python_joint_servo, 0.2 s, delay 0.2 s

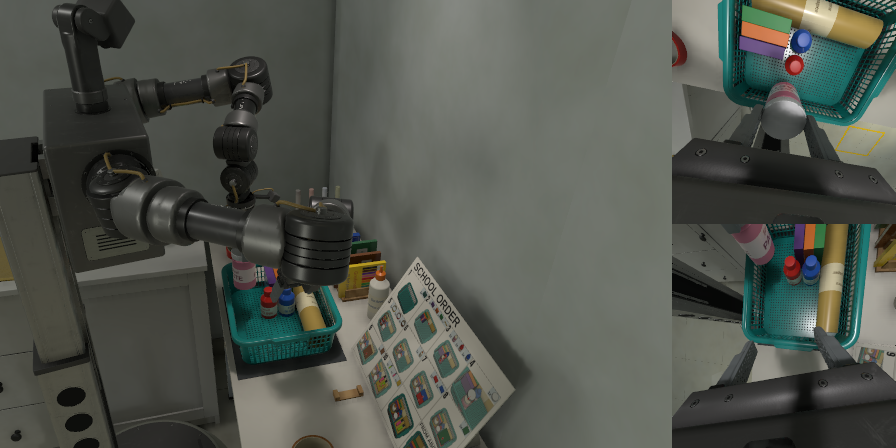R joints 101 55 -117 124 -51 14 -117, 388 -244 1062, -16 44 -88, 99 12 -12, 80. L joints 102 -11 -105 116 -70 3 27, 335 -43 1067, 0 0 -100, -16 -99 0, 58. Torso joints 878. Base. Camera 37 -1157 1820, 38 77 -51, 91 -42 4
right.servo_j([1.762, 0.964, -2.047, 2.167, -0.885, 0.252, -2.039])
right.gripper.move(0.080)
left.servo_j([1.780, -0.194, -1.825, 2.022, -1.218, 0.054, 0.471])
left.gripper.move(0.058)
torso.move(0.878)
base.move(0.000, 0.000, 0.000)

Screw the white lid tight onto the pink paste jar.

right.servo_j([1.420, 0.901, -1.990, 2.024, -0.466, 0.427, -2.256])
left.servo_j([1.772, -0.136, -1.829, 2.094, -1.220, 0.030, 1.317])
left.gripper.move(0.047)
torso.move(0.879)
